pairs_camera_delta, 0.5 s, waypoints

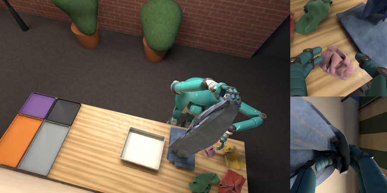R 401 14 721, 12 37 -92, 19 -92 -35, 1, tips 0 -9 143, 12 9 148, -12 10 149. L 643 453 1488, -43 75 50, -73 -62 29, 73, tips 0 46 145, 12 -44 147, -12 -44 146. Base. Camera 2483, 5 -48 -87

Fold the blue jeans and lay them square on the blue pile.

R: position x=+14 y=-60 z=+2 rotation rx=-4.2 ry=-1.0 rz=+0.3 grip=-1 thumb thumb_x=+0 thumb_y=+22 thumb_z=-11 index index_x=+0 index_y=-24 index_z=-13 middle middle_x=+0 middle_y=-25 middle_z=-13 | L: position x=+0 y=+0 z=+0 grip=+1 thumb thumb_x=+0 thumb_y=+0 thumb_z=+0 index index_x=+0 index_y=-1 index_z=+0 middle middle_x=+0 middle_y=+0 middle_z=+0 | base forward=+0 left=+0 turn_left=+0.0
